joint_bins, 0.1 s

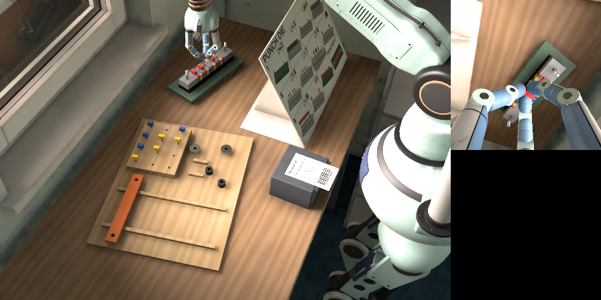R joints 14 57 61 2 65 -4, 611 -149 147, -10 3 -99, 98 -19 -10, 5, tips 0 -9 146, 11 5 146, -10 4 147. Torso joints 322. Base. Camera 85 963 1149, 25 -61 -75, -92 -40 1

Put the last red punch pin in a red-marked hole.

135 135 116 129 133 125 0 128 128 128 128 128 128 128 129 129 128 128 128 128
